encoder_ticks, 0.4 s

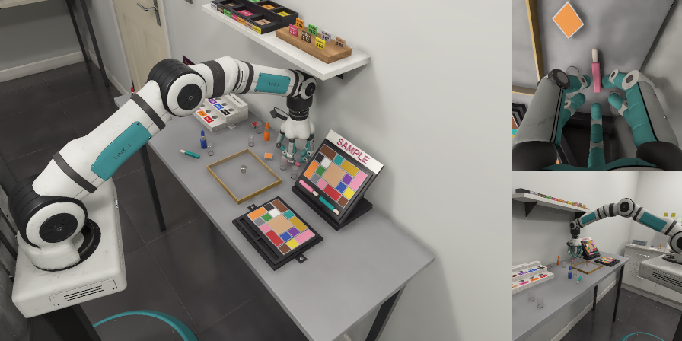R joints -21 58 56 -3 66 48, 724 240 43, 1 -4 -100, 89 -45 3, 37, tips 0 -26 147, 25 -8 147, 16 21 147, -16 21 147, -25 -8 147. Torso joints 662. Base. Camera 278 -606 826, 25 70 -67, 94 -34 0
1814,2703,2691,2019,2799,2600,37,0,-26,147,25,-8,147,16,21,147,-16,21,147,-25,-8,147,662,0,0,2048

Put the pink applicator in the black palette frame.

1815,2720,2692,2019,2781,2600,37,0,-26,147,25,-8,147,15,22,147,-16,21,147,-25,-8,147,662,0,0,2048
